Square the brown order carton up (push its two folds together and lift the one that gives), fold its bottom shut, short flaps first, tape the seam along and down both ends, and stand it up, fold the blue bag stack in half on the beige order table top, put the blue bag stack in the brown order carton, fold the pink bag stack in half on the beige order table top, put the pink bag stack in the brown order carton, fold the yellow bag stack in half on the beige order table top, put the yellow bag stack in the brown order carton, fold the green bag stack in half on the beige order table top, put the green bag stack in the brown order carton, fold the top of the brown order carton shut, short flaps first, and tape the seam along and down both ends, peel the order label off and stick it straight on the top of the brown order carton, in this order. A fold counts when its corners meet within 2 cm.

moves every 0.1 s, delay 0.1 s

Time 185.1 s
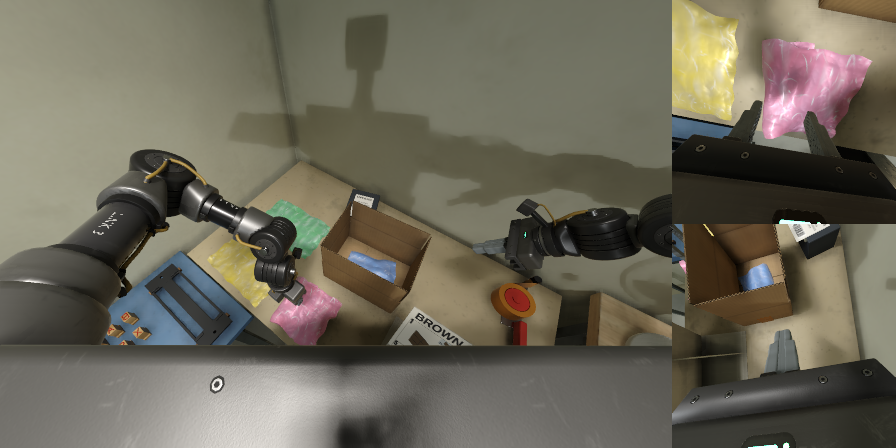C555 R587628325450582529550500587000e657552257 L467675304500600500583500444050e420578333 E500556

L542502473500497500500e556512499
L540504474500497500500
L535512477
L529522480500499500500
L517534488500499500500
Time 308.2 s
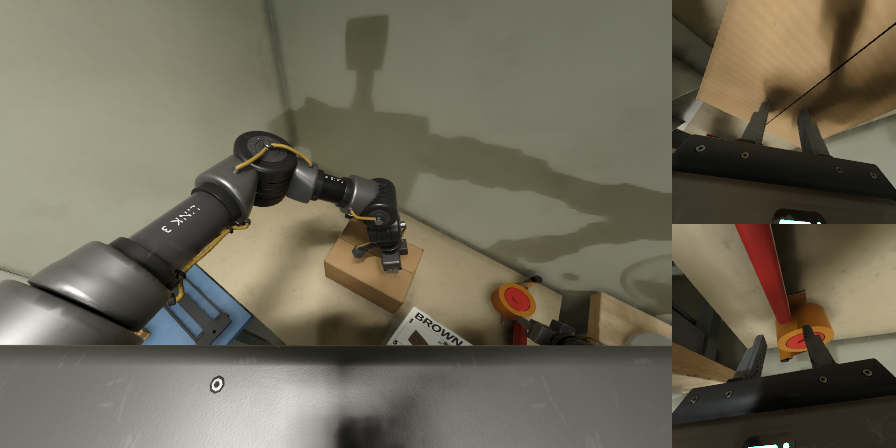C555 R641677288525583550410500544050e656565250 L542660328531595499503500600040e465567331 E500556

R496529497
R499526499
R500522500
R499516500
R499509500
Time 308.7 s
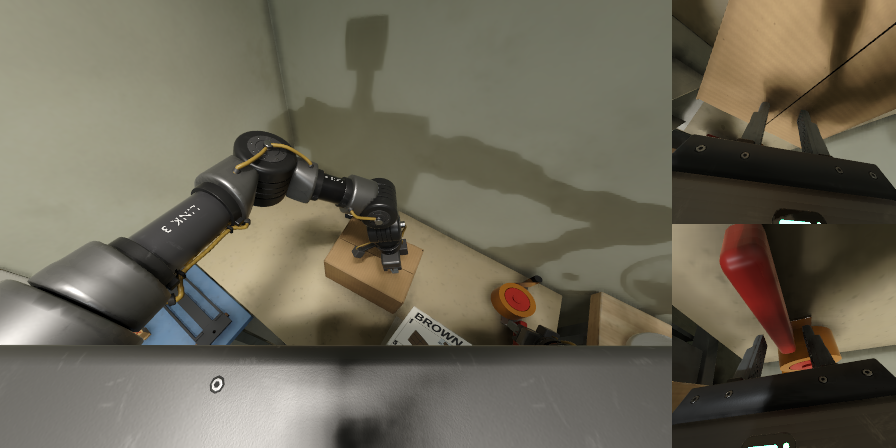C555 R640690287525583550411500545050e652577255 L542660328531595499503500600040e465567331 E500556

hold
hold
R500500500500500500460
R500500500500500500460
R500500500500500500460
R500500500500500500460
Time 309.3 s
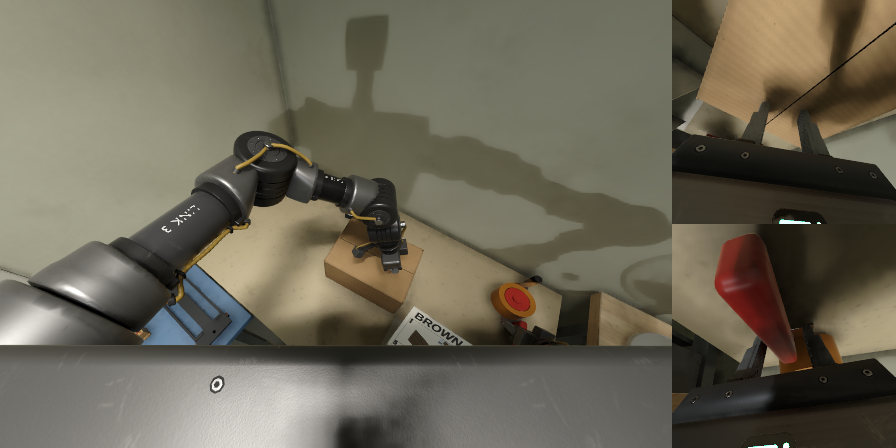C555 R640692287525583550411500545038e652577255 L542660328531595499503500600040e465567331 E500556

R500500500500500500470
hold
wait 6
R501499499
hold
hold
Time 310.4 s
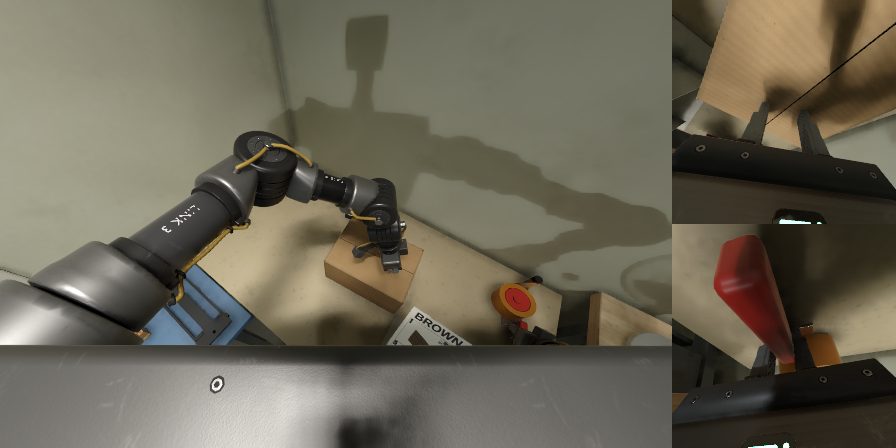C555 R640692287525583550411500545022e652577255 L542660328531595499503500600040e465567331 E500556

hold
R497476500499501501500
R492453501499500502500
R481445509498499505500
R468452518496498509500
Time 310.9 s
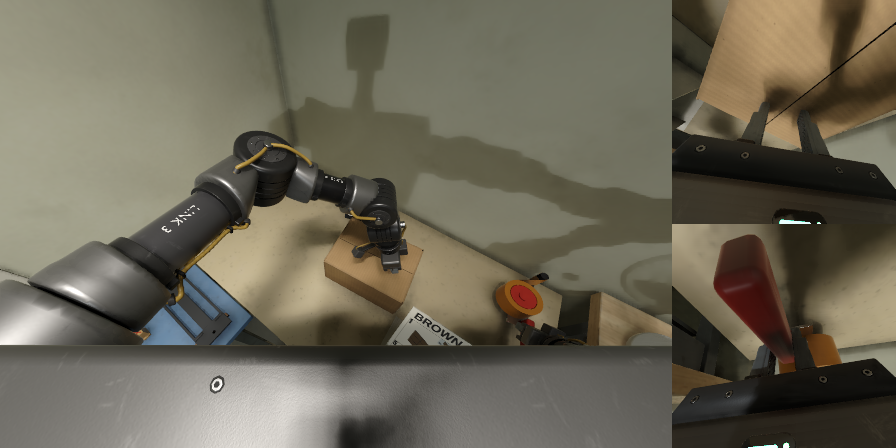C555 R636678288522585547410499545022e656564250 L542660328531595499503500600040e465567331 E500556

R460458526494498511500
R457461530493498512500
R457464529493497513500
R457462530493497513500
R457462529493497513500
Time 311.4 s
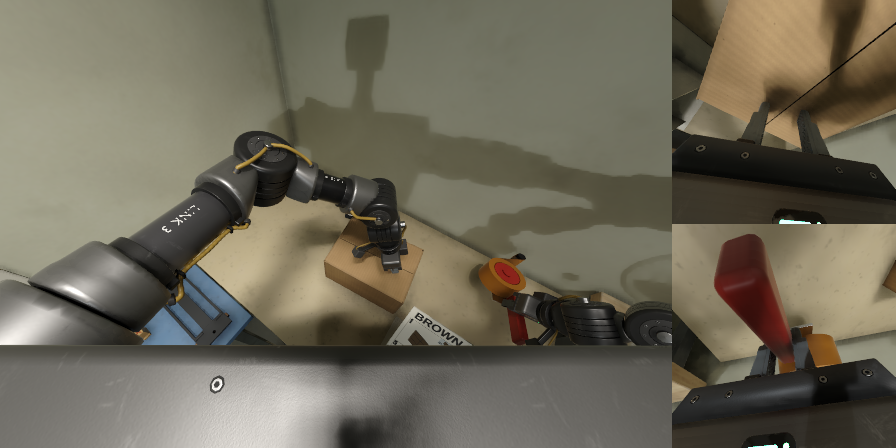C555 R615659301501594535410486542022e657553248 L542660328531595499504500600040e465567331 E500556

R457463529493498512500
R458463529493498512500
R457462530493497512500
R458463529493497512500e492503540
R457463528493497512500e490499542
